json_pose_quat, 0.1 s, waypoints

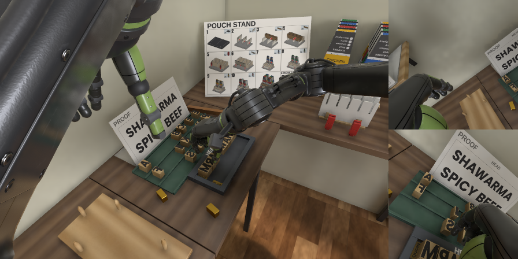R 466 -113 61, 5 -1 -100, 99 -12 5, 26, tips 15 18 124, 15 75 125, 7 44 74, -10 40 66, -22 39 59. L 448 117 352, 0 0 -100, -100 0 0, 96, tips 15 12 123, 21 -106 124, 4 -106 125, -13 -107 122, -28 -104 102. Base. Camera 240 256 514, 44 -63 -64, -85 -52 -7
{"right": {"position": [0.466, -0.113, 0.061], "rotation": [0.018, 0.747, 0.664, 0.016], "gripper": 0.026, "thumb": [0.015, 0.018, 0.124], "index": [0.015, 0.075, 0.125], "middle": [0.007, 0.044, 0.074], "ring": [-0.010, 0.040, 0.066], "little": [-0.022, 0.039, 0.059]}, "left": {"position": [0.448, 0.117, 0.352], "rotation": [0.000, 0.707, -0.707, -0.001], "gripper": 0.096, "thumb": [0.015, 0.012, 0.123], "index": [0.021, -0.106, 0.124], "middle": [0.004, -0.106, 0.125], "ring": [-0.013, -0.107, 0.122], "little": [-0.028, -0.104, 0.102]}, "base": [0.000, 0.000, 0.000]}

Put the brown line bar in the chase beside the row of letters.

{"right": {"position": [0.496, -0.174, 0.069], "rotation": [0.014, 0.836, 0.549, 0.014], "gripper": 0.027, "middle": [0.007, 0.044, 0.073], "ring": [-0.010, 0.040, 0.065], "little": [-0.021, 0.039, 0.059]}, "left": {"position": [0.448, 0.116, 0.352]}, "base": [0.000, -0.001, 0.000]}
